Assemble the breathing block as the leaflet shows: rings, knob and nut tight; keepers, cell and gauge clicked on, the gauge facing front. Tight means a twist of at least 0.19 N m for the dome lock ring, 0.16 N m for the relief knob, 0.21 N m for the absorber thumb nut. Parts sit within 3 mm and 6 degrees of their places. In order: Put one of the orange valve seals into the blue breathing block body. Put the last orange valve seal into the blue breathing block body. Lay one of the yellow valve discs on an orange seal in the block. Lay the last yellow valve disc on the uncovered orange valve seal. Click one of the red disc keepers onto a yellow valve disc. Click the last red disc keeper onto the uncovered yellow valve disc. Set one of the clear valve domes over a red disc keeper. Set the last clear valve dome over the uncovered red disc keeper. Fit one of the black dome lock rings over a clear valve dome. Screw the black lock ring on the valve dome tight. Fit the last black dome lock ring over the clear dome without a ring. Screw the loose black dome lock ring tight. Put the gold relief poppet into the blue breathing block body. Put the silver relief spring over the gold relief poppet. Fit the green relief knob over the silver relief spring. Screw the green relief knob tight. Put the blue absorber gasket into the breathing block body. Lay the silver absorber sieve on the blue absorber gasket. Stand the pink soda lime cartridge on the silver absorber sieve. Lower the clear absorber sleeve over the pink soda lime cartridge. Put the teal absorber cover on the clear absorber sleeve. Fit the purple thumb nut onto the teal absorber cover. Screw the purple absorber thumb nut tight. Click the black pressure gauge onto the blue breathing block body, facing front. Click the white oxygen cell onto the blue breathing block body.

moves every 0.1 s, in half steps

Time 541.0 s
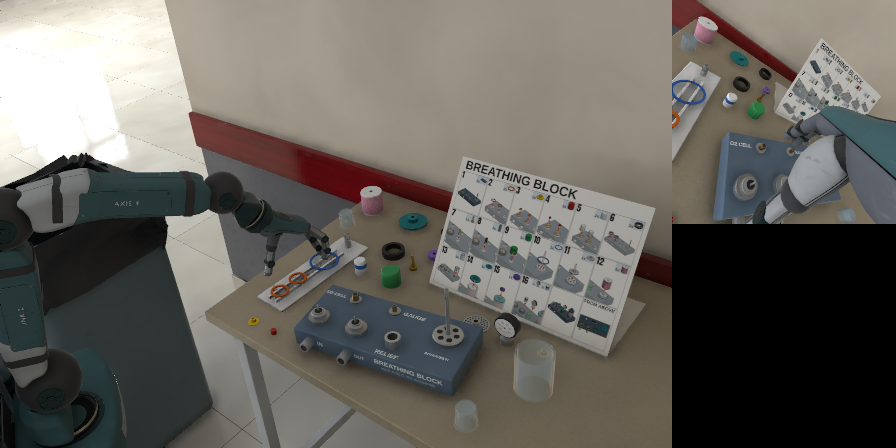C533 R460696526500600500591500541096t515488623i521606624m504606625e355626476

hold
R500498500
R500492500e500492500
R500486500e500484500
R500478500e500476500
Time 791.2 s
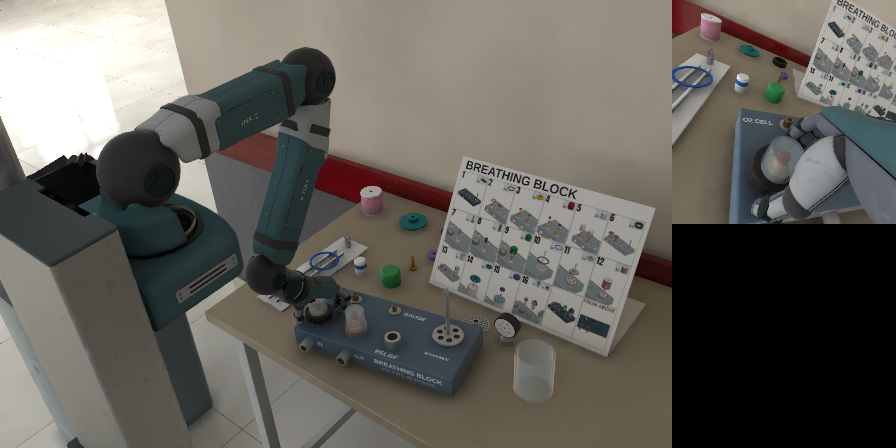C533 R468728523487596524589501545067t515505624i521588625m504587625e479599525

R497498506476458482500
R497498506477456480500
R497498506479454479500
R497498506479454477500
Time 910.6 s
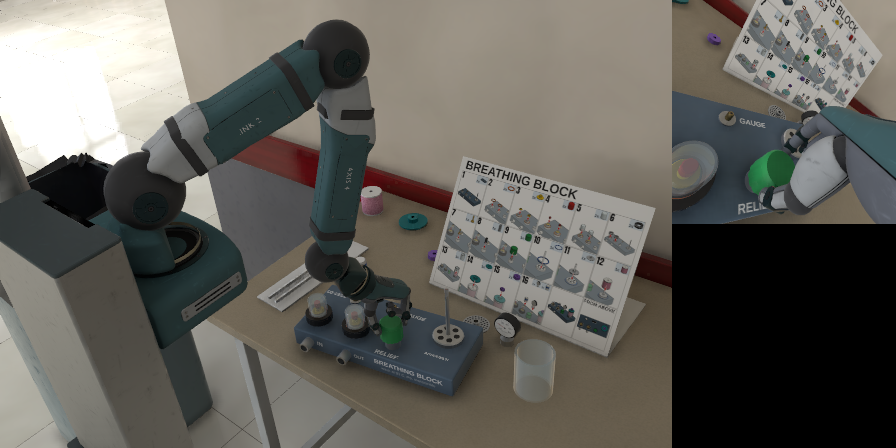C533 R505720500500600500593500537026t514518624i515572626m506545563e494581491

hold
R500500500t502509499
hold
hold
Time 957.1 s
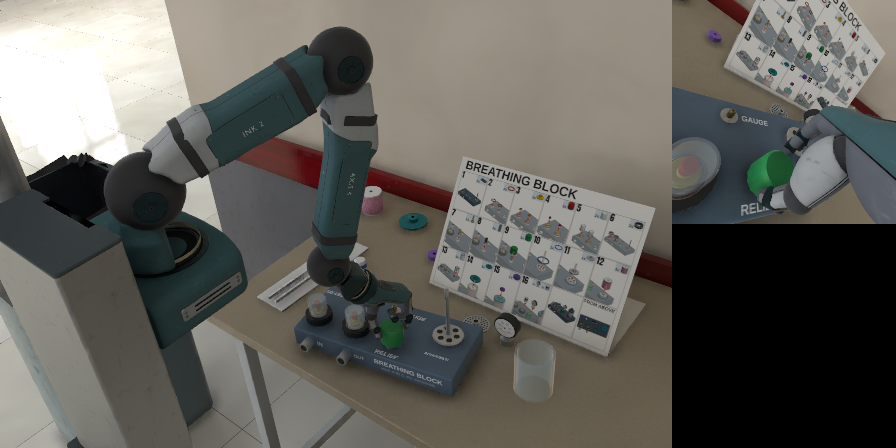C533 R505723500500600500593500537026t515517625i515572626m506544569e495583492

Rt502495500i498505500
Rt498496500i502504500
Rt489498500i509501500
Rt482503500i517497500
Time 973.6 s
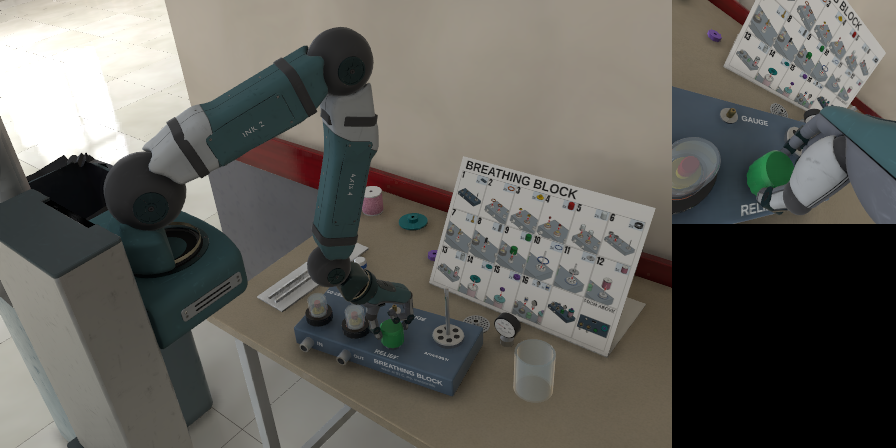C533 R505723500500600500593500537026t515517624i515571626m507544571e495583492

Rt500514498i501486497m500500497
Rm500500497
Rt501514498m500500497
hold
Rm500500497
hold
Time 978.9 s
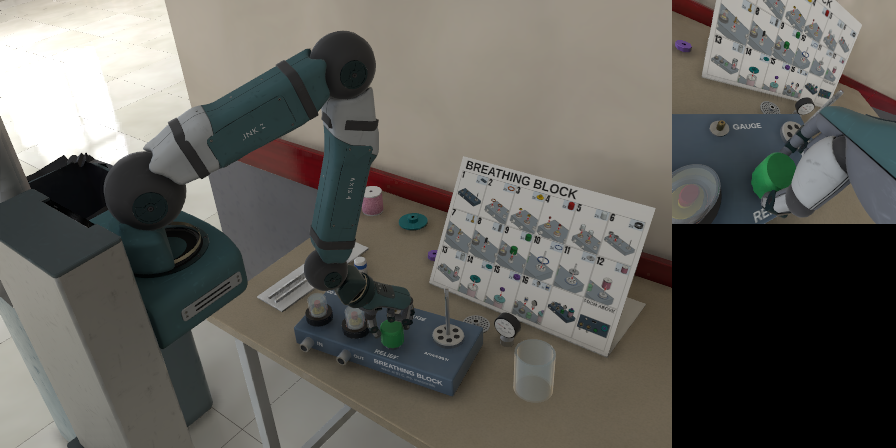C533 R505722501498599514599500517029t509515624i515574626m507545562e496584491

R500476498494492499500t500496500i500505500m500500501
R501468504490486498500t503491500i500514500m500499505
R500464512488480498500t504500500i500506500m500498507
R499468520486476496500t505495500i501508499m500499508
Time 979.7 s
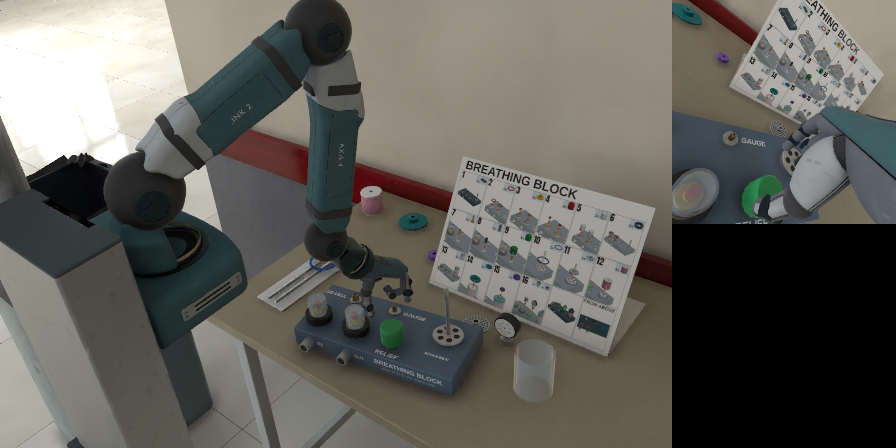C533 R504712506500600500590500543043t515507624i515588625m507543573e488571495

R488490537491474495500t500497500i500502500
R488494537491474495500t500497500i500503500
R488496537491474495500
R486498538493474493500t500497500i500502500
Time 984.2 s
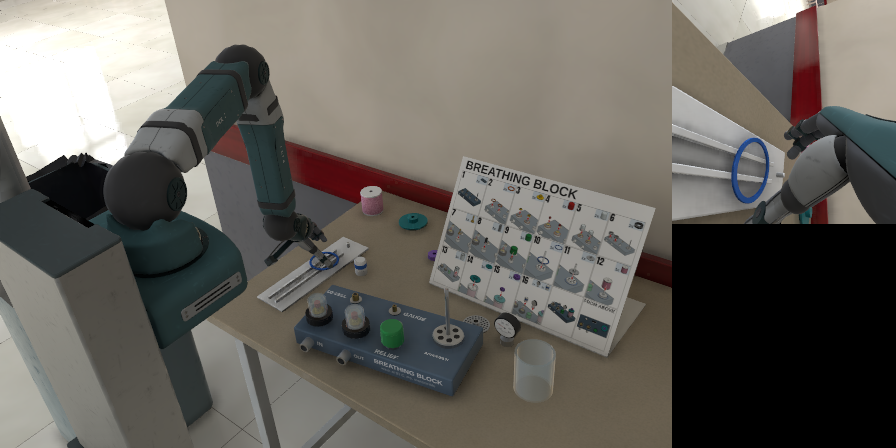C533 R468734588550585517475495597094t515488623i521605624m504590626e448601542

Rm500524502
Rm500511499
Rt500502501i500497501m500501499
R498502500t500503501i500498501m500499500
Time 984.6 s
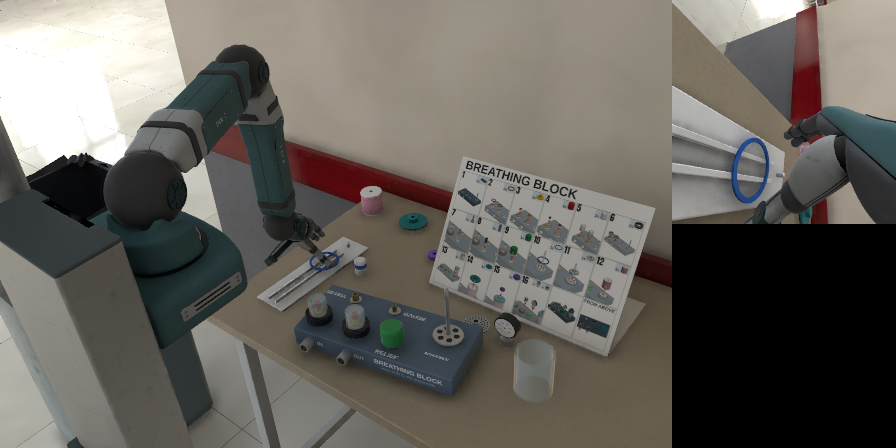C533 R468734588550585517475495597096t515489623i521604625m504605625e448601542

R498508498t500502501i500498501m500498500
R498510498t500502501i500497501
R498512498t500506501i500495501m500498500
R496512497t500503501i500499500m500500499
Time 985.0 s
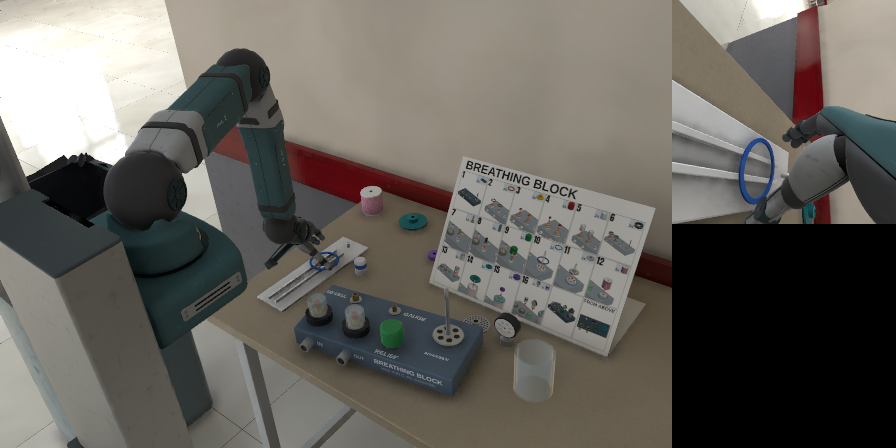C533 R467736588550585517475495597093t515493624i521600626m504603625e448603543

R498512500t500506501i500499500m500499500
R498510500t500503500i500498500m500495500
R500510500t499500500i500498501m500498501
R500512500t499499499i500498500m500497500
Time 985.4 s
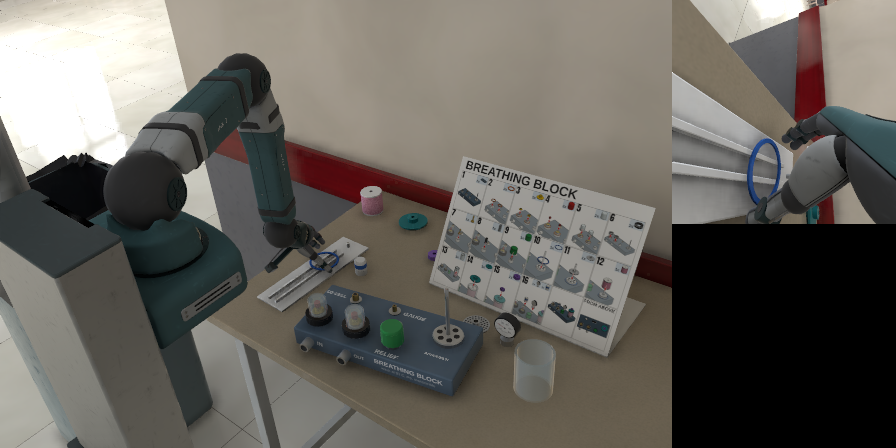C533 R467739588550585518475495597088t515496625i521599626m504600626e448605543

R500512500i500500499
R498510500t500505501i500497500m500498500
R498506500t500502500i500498500m500496500
R500504500t500503500i500499500m500498500
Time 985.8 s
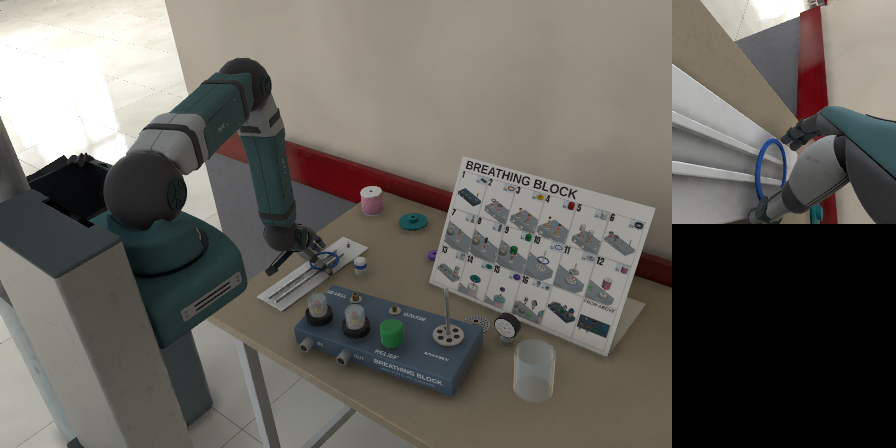C533 R467740588550585518475495597084t515498625i521596626m504598625e448608543

Rt500499499i500499500m500498500
R500500500t500499500
Rt500499500m500499500
Rt500502500
Rt500507501i500497501m500498500
Rt500507501m500498500
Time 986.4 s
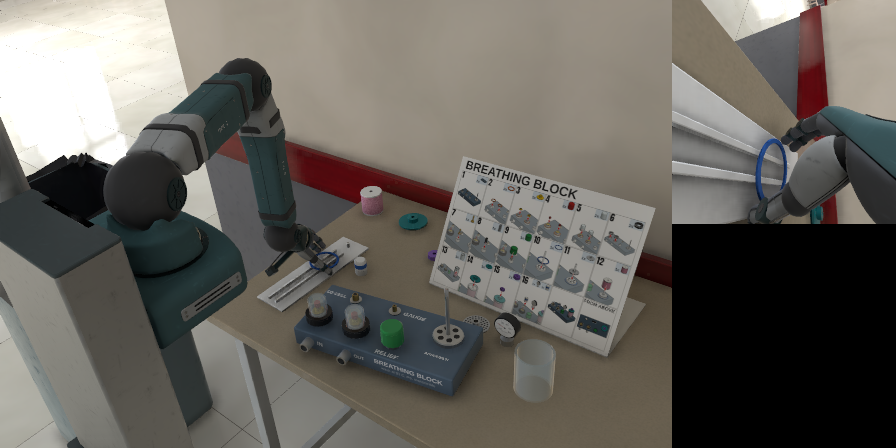C533 R467741588550585518475495597080t515500625i521595626m504595625e448608543

Ri500497500m500498500
Rt500503500
hold
Rt500502500i500499500m500499500
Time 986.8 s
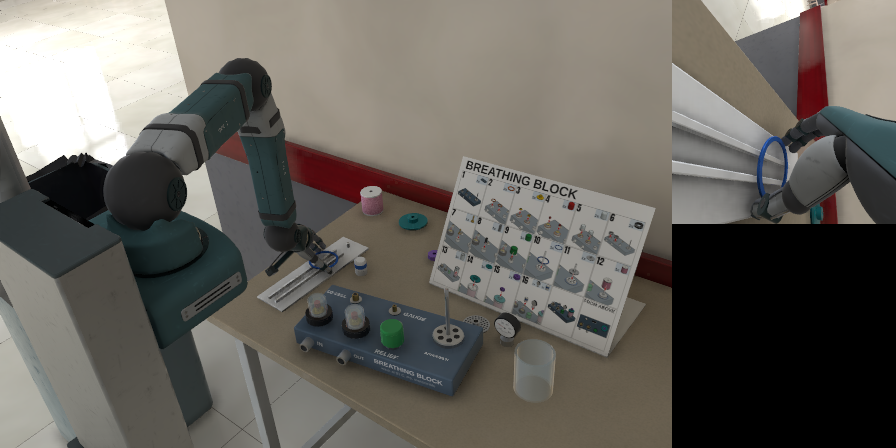C533 R467741588550585518475495597072t515505626i521592626m504593625e448608543

Rt500502500i500498500m500498500
Ri500497500
R500498500t501502500
R500494500t501503500m500499500
R500490500m500499500
R500488500i500497500
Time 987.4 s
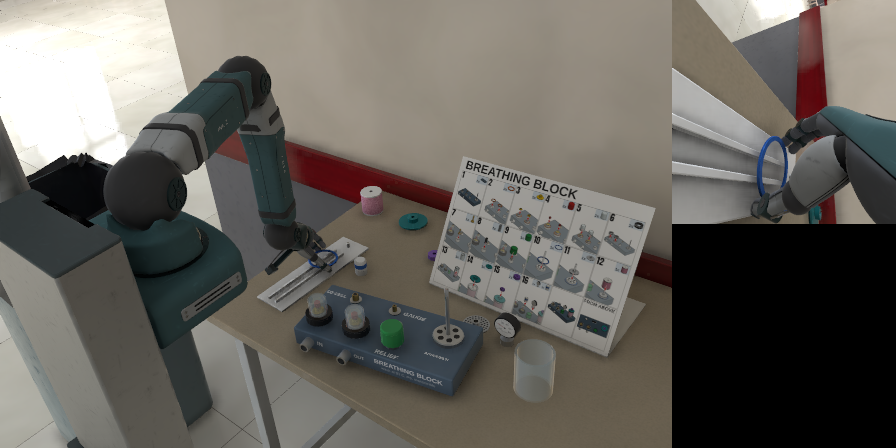C533 R467739588550585518475495597071t515506625i521592626m504591625e448607543

R500482500t500503500m500498500
R500476500
R500472500t500504500
R500468500i500496501
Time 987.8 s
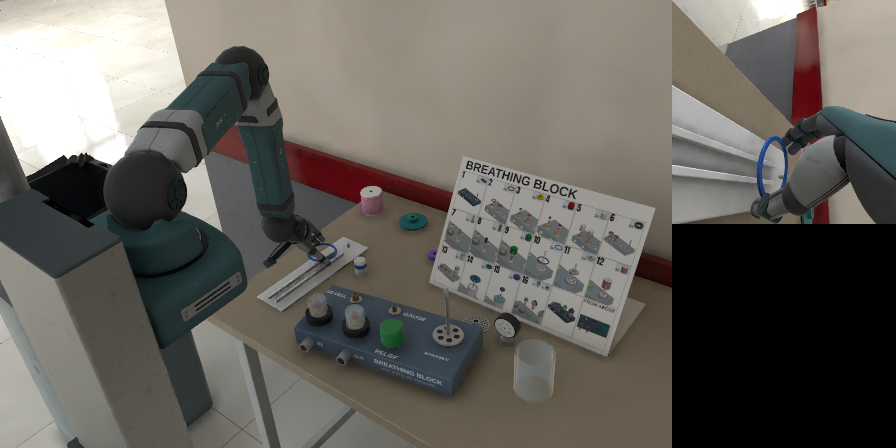C533 R467734588550585518475494597070t515506625i521592626m504590625e448602543

R500478500m500499500
Ri500495500
hold
Rt500504500i500496500
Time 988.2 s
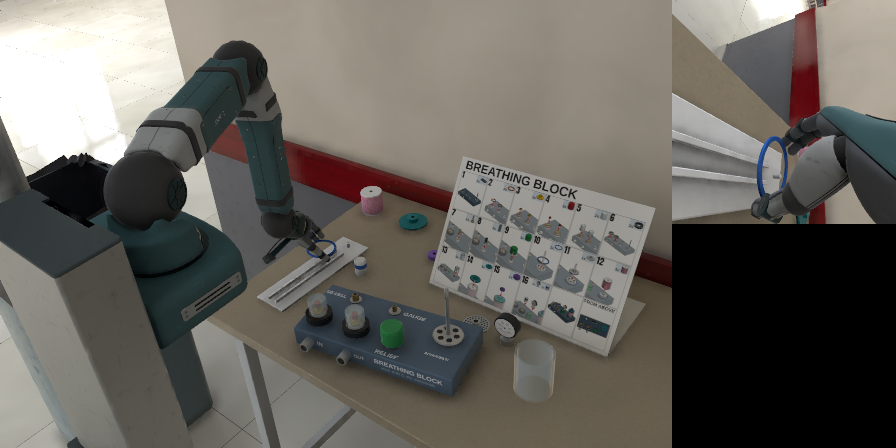C533 R467732588550585518475494597069t515506625i521591626m504589625e448599542

R500498498
R503488492i500497500
R508476487500502500500t500503500
R514460478500504500500i500497500
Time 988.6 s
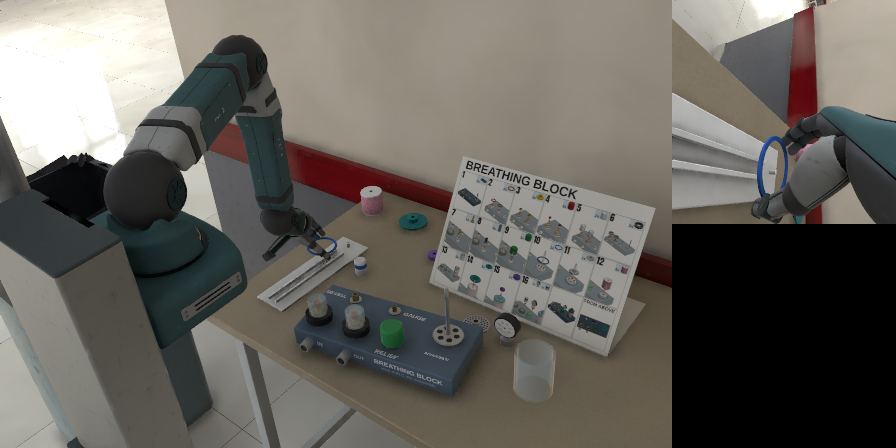C533 R468729586550585517476495597069t515506625i521591625m504589625e448597542

R519448467500506500500t500502500
R528448460500508500500t500501500i500498501m500501500
R535458455500512500500t500500499i500499500
R540468450498514500500t500499500
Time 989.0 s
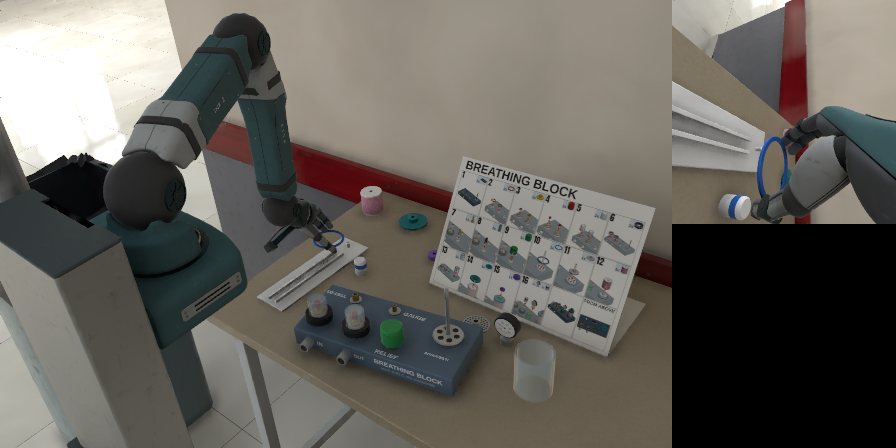C533 R473719579551585514482494598070t515505625i521591626m504590625e452586537

R543474446498514500500t500501500
R543476444500514500500
R545478444500516500500t500501500
R547480445500516500500
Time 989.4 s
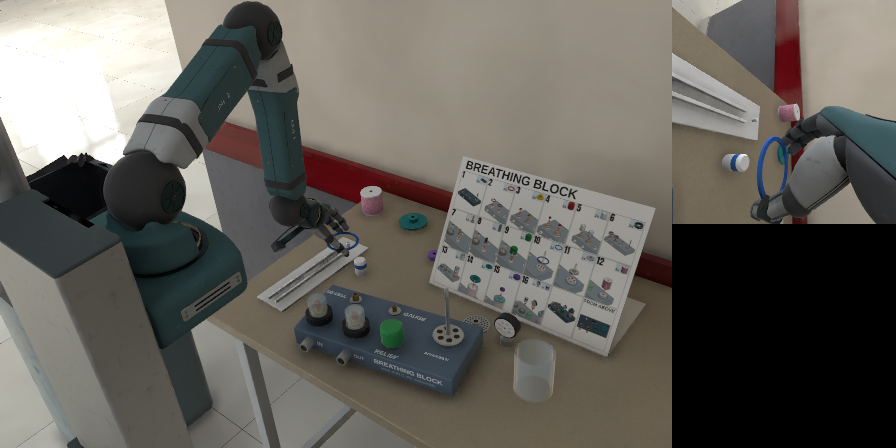C533 R483713566552585508494495600071t515504625i521591625m504590625e459581532

R547480445500516500500
R545480442498516500500
R545480442498516500500t501500500
R547480445500516500500
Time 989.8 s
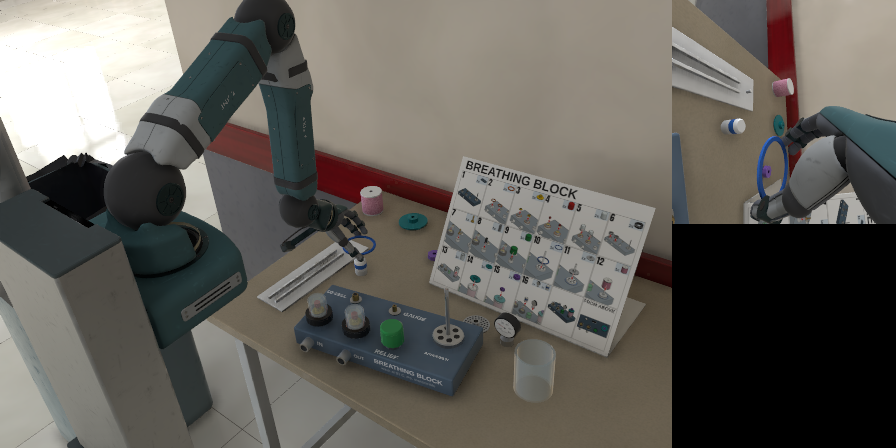C533 R492709554552585501506495600072t515504625i521591625m504590625e465576525

R547482445500518500500
R545482442500518500500
R545480442500518498500
R545480442500518498500
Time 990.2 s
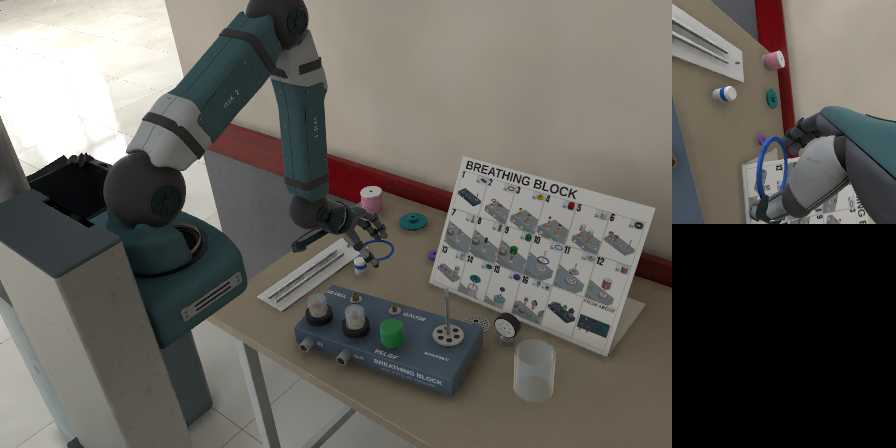C533 R502705543552585495519494598072t516504625i521591625m504590625e471572517

R545482442498518500500
R545482442498518500500
R545480442500518500500
R545480442500518500500
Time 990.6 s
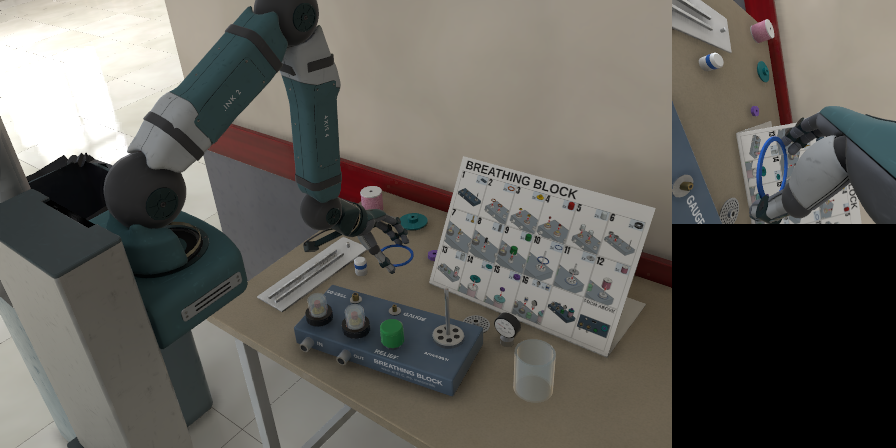C533 R510701532551585489530495595072t516504625i521591625m504590625e476568509

R547480443498518500500
R546482440498518500500
R544484440500518500500t500501500
R542488438500518500500
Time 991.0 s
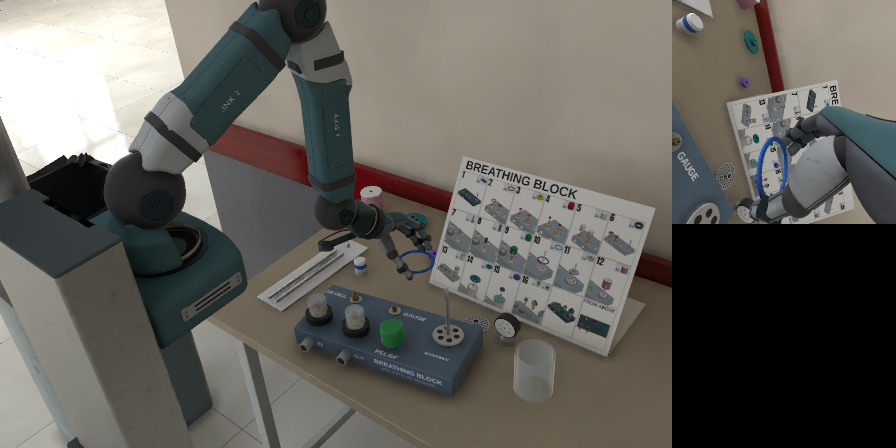C533 R520697519549585481544495590072t516504625i521591625m504590625e480564499

R540492437500518500500
R540496435500518500500
R540504437500518500500
R535520445500516500500
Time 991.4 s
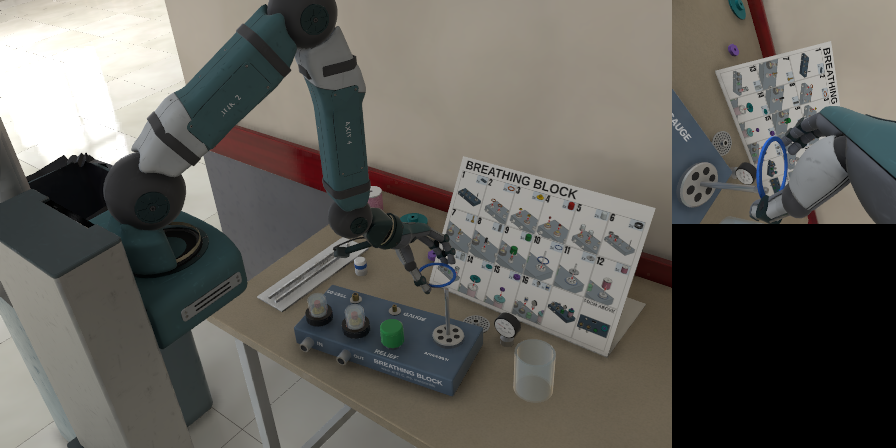C533 R529698506546585475555495583071t516504625i521591625m504590625e484564491

R525540455498512498500
R514558472t499500500
R508568489
R502572498
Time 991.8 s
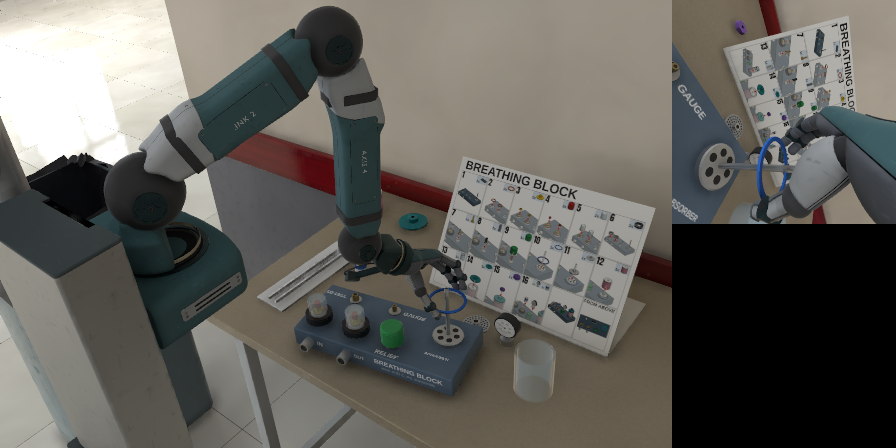C533 R532710501545585473558495581072t515504625i521591625m504590625e492575490

R500570500
R498564500
R498556502
R498544502
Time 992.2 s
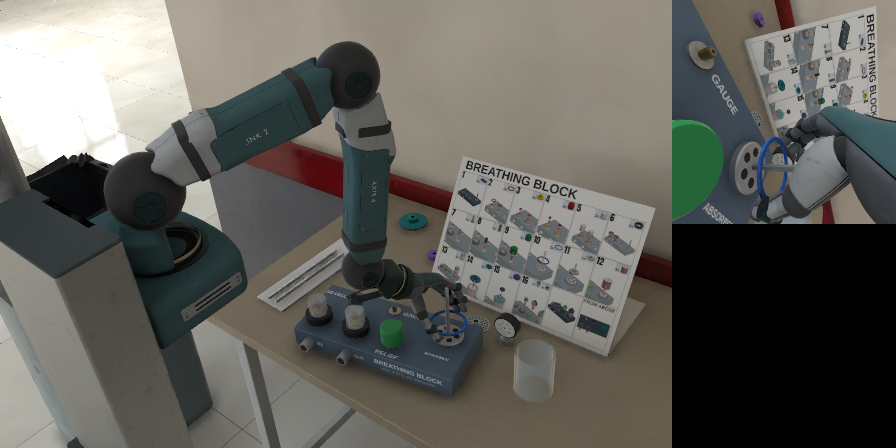C533 R532723501546585473558495581072t515504625i521591625m504590625e497589491

R500530502
R500516500
R498506500
hold
hold
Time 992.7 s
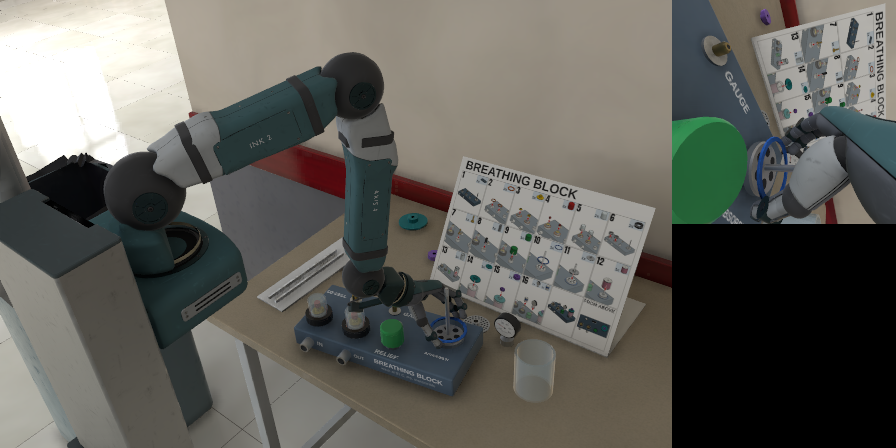C533 R532727501546585473558495581072t515504625i521591625m504590625e498593492

R500500500t500503500i500498500m500499500
R500504502t501508500i500495501m500498500
R502506502m500497500
R502508502t500508500i500494500
R500510500t500505500
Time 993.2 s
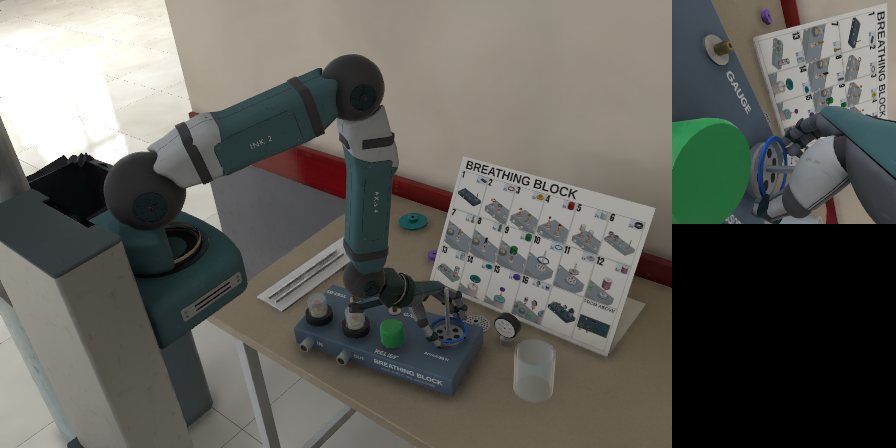C533 R532728502546585473558495581068t515506625i521591626m504587625e498594492

R498510500t500504500i500496500
R498506500t500502500
R500504500t500502500i499498500m500501500
R500504500t500501500
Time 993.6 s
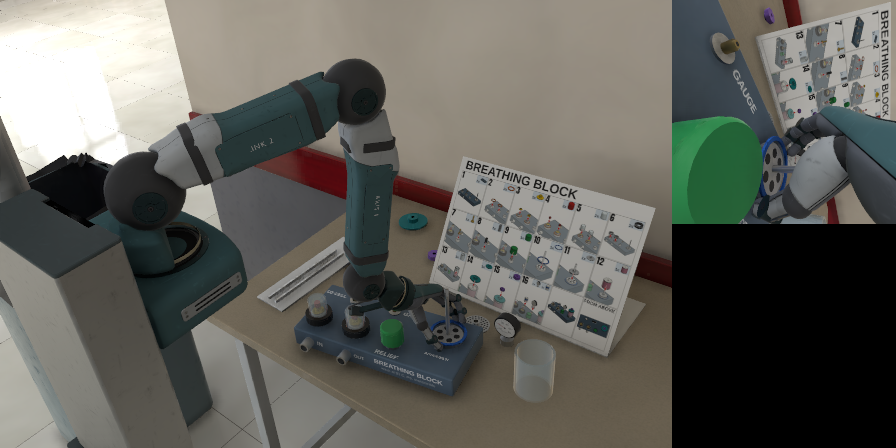C533 R532729501546585473558495581068t515505624i521591625m504587625e499596492

R500504500t500501500
Ri500498500
Rt500501500
Ri500499500m500501500
Rt500501500
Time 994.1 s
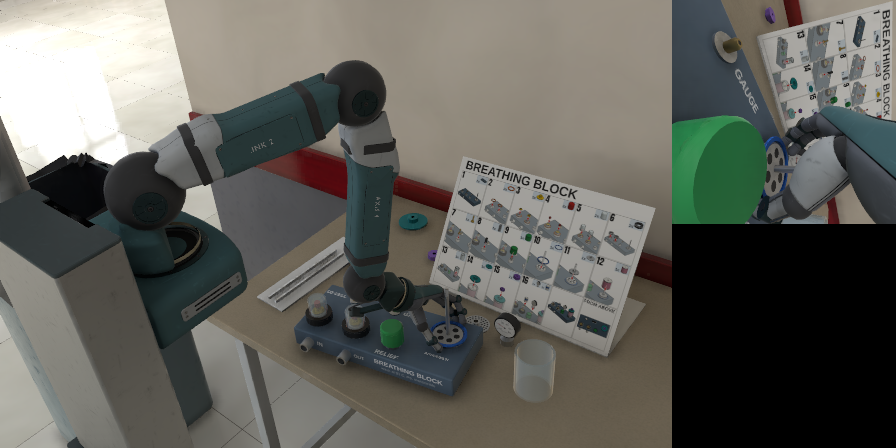C533 R532730501546585473558495581070t515505624i521591625m504589625e499597492

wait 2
R500502500
Rt500501500i500499500
Rt501500500i500499500
Rt500498500i500502500m500502500
Rt500496500i500504500m500504500
Rt500491500i500508500m500509500
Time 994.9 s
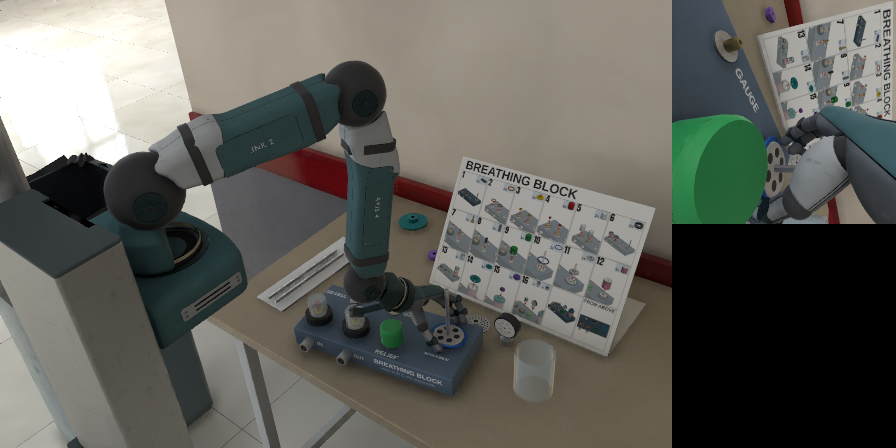C533 R532730501545585473558495581075t514503624i521594625m504591625e499597492

Rt501490500m500508500
Rt502491500i500503500
Rt501496500
Rt501501500
Rt500503500
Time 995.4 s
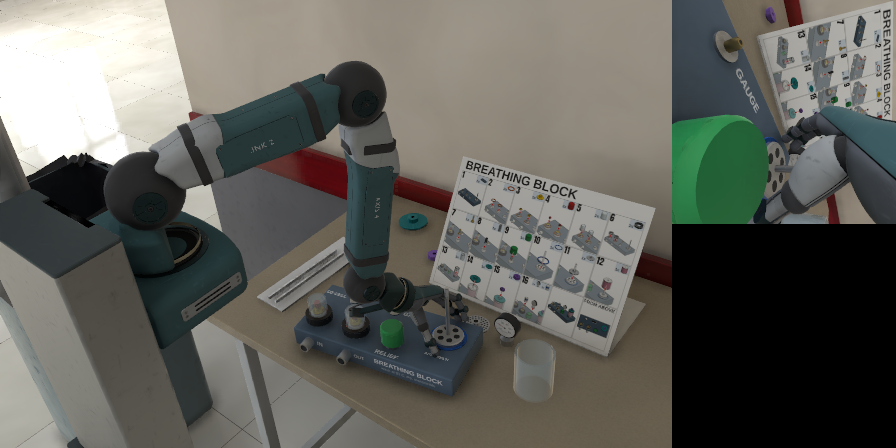C533 R532730501546585473558495581090t515493624i521598625m504598625e499597492

R500496500
R500494500t500502500
R500488500
R500480500
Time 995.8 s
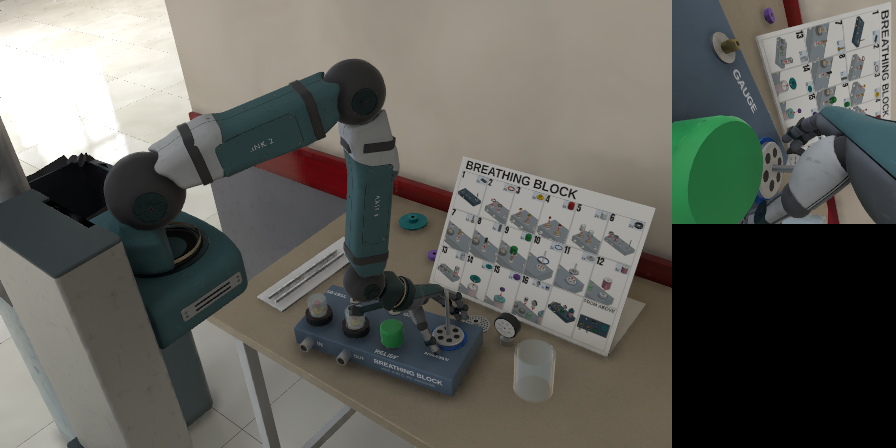C533 R532729501546585473558495581087t515496624i521598625m504598625e498595492

R500474500
R500470500
R500472500
hold
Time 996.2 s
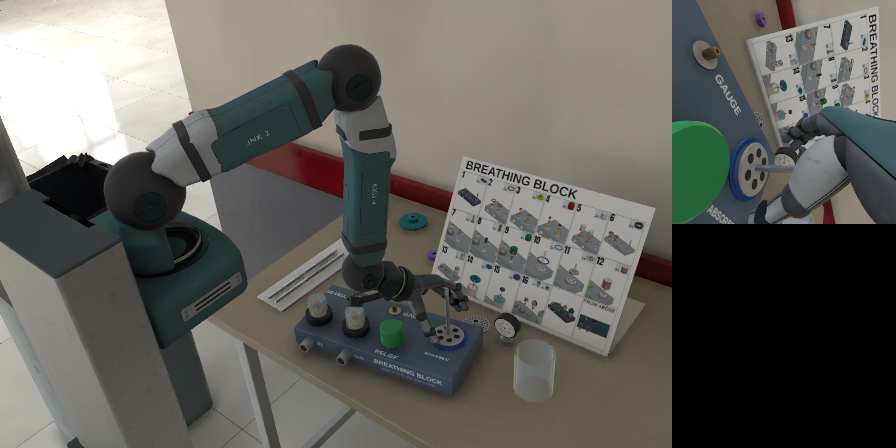C533 R532723501546585473558495581087t515496624i521598625m504598625e497590492

R500496500
hold
hold
R495498507502500502500i500499500m500499500
R489496517502498502500t500501500m500501500
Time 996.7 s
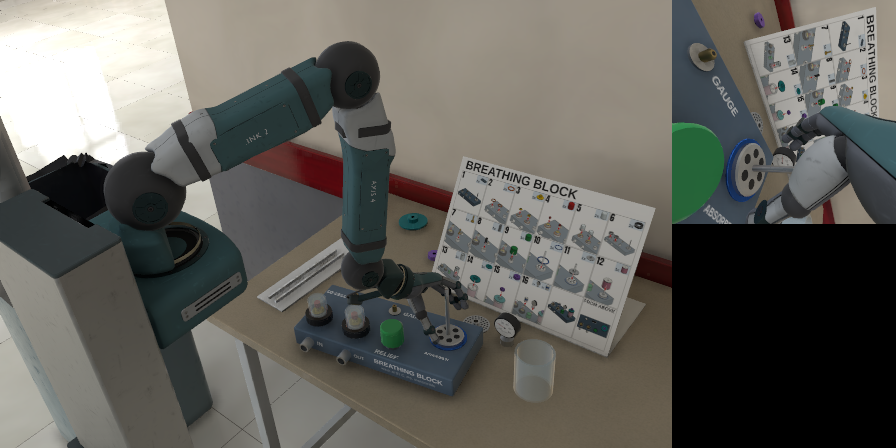C533 R531722502545585473558495581087t515496624i521598625m504598625e497589492

R486494528502494502500t500505501i500496501m500499500
R486494536501494504500t500505500i500495500m500496500
R494494540503494505500
R506494541503496505500t500503500i500497500m500495500
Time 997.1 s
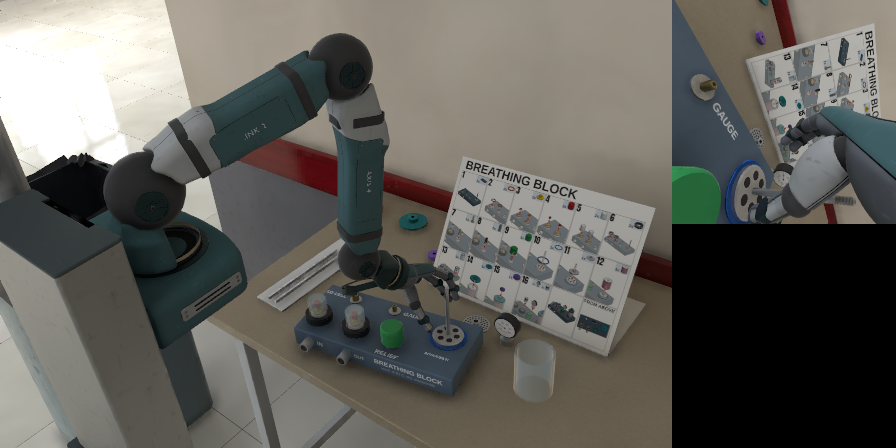C533 R529721509544587476555495583078t515501625i521593625m504595625e494587496

R516496541503496505500t500501500m500499500
R522498540t500505501i500496501m500498500
R527500537504500503500t500503500i500496500m500496500
R529502535504500503500i500499500m500499500
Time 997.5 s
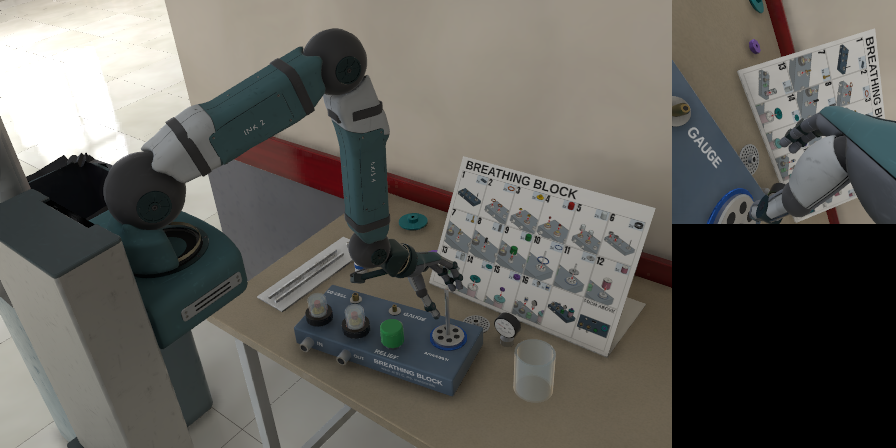C533 R532721516542588478554495584073t515503625i521590626m504593625e493586499

R532506531504502503500i500499499m500496500
R534510528506504503500t500502500i500497500m500495500
R537512522506506503500t500503500
R540514518506506503500t500503500i500496500m500495500
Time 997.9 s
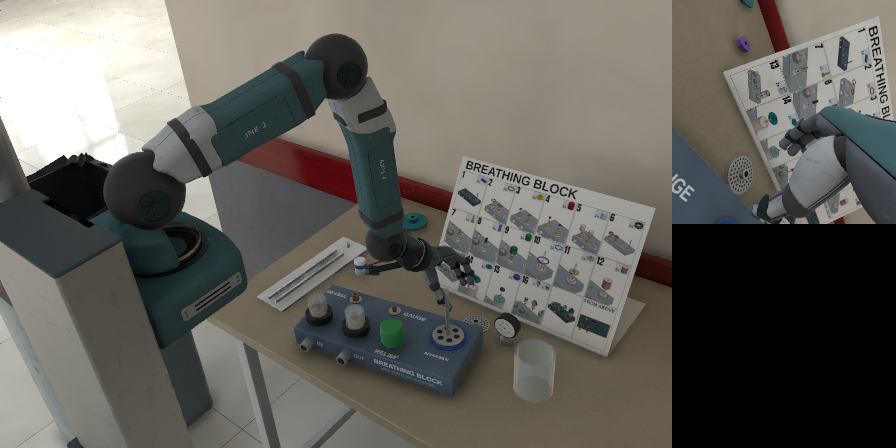C533 R540723523539590480556493583066t515506625i521587626m504587625e493589501

R538518514506506503500t500503500
R537520512504506503500t500501500i500499500m500499500
R533526509504506501500t500505500i500497500m500498500
R529530507504506501500t500500499i500499500m500499500
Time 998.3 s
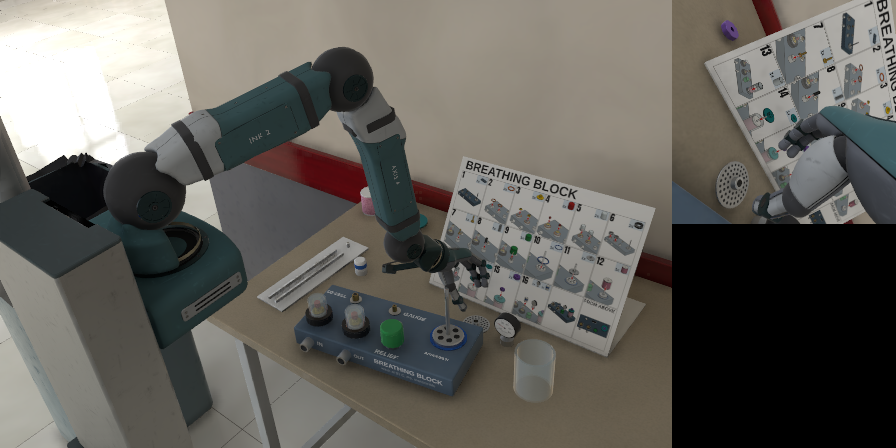C533 R548727526537591482560492580060t515509625i521584626m504584625e495595500

R520532503504504499500t500504500i500496500m500498500
R512530502t499500500i501500500m499500500
R506524499502502498500
R502518498502502498500t500499500i500502500m500501500
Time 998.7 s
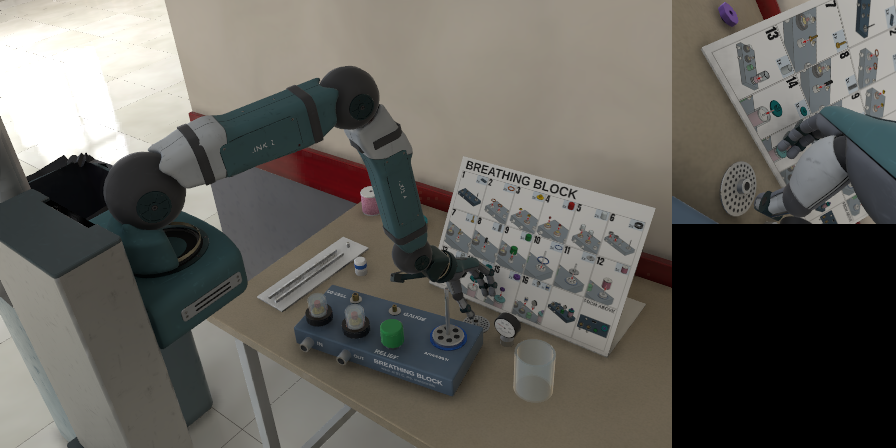C533 R551734526537591483562490578057t515511625i521582626m504583626e496602500

Ri500501500
R500504500
hold
hold
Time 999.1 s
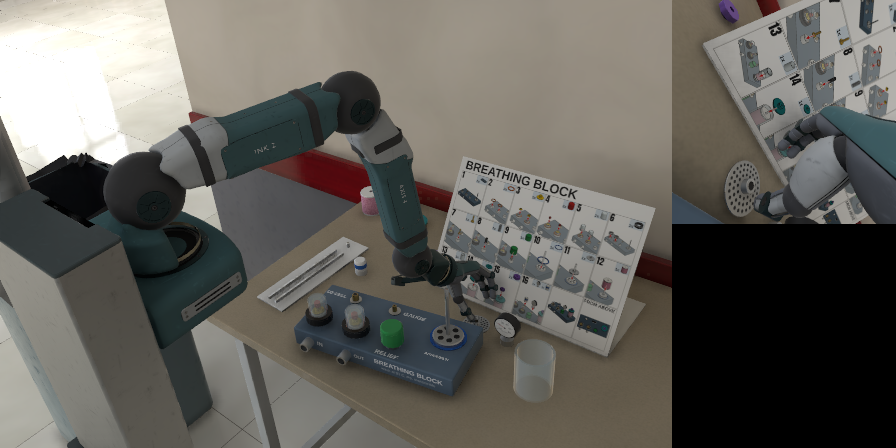C533 R552735526537591483562489578058t515510625i521583626m504584625e496604500

hold
R500504500
R500508500
R500510500
R500510500
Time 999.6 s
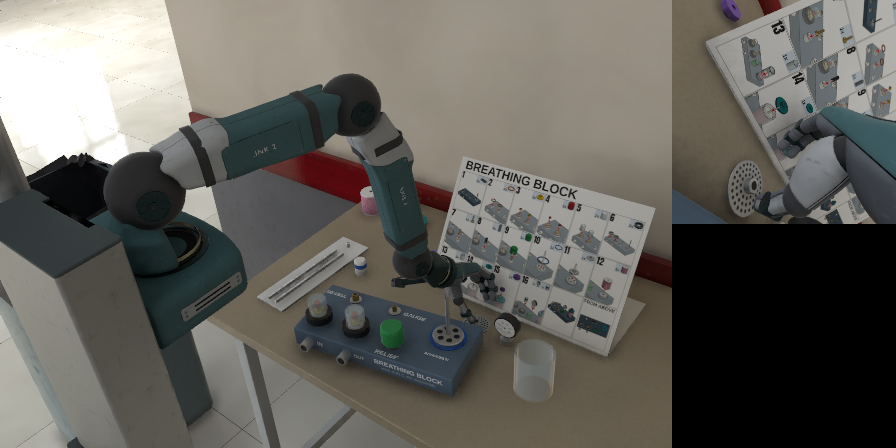C533 R552736526537591483562489578058t515510625i521583626m504584625e497605500

R498512500
R498512500
R500512500
R500512500
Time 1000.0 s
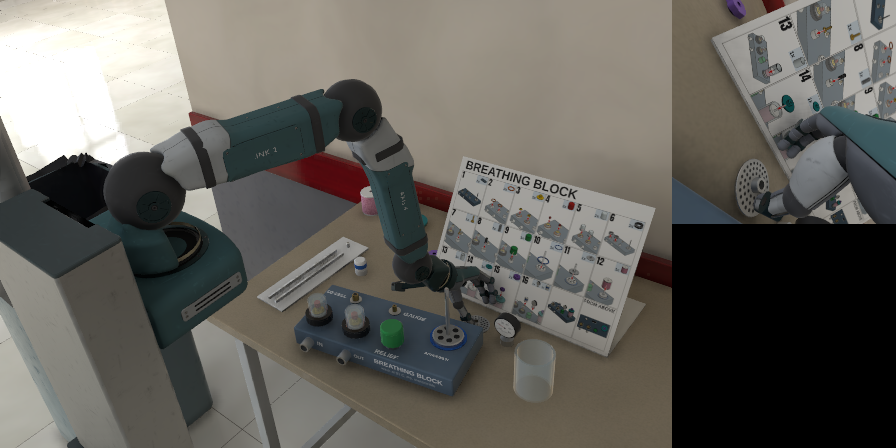C533 R551739526537591483562489578058t515510625i521583626m504584625e497607500

R500510500
R500508500
R500506500
hold
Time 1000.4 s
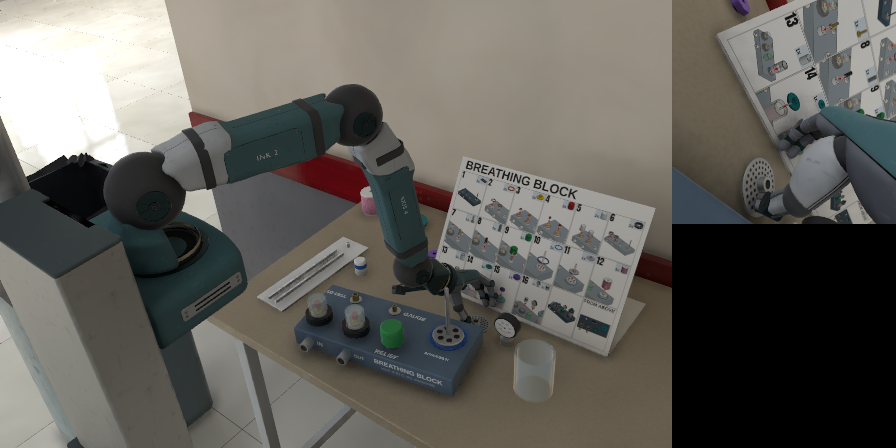C533 R551741526537591483562489578058t515510624i521583626m504584625e497609500

R500500500
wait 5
Rt500501500i500499500m500499500
R500500500500500502500t500503500i500498500
R500502500497498504500t500507500i500496500m500498500
R502502500495498503500t501508500i500495500m500497500
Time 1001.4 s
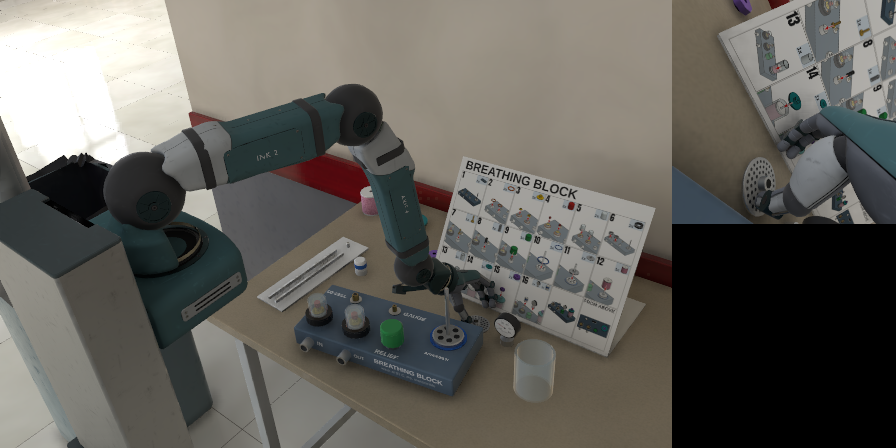C533 R551741526536592482562491578053t515514624i521581626m504582626e497609500

R500502502496498501500
R500502502496498501500t501506499i500495499m500496499
R500502502496496501500m500496499
R502502502496496501500t500506499i500496499m500495499
